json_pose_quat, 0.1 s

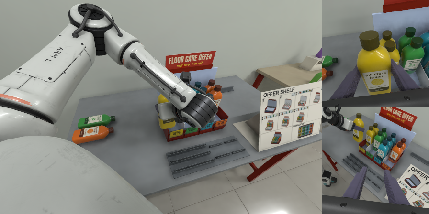R 573 -175 415, 7 74 -67, 99 -10 0, 44. L 472 263 244, 48 63 -61, 80 -61 0, 70. Base. Head 36 42. Camera 138 50 593, 60 44 -67, 59 -81 0
{"right": {"position": [0.573, -0.175, 0.415], "rotation": [0.272, -0.680, -0.612, -0.300], "gripper": 0.044}, "left": {"position": [0.472, 0.263, 0.244], "rotation": [0.196, -0.803, -0.399, -0.397], "gripper": 0.070}, "base": [0.000, 0.000, 0.000], "head": [0.628, 0.733]}

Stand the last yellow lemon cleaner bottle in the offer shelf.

{"right": {"rotation": [0.272, -0.679, -0.612, -0.300]}, "left": {"position": [0.495, 0.252, 0.243], "rotation": [0.215, -0.784, -0.380, -0.441], "gripper": 0.060}, "head": [0.627, 0.733]}
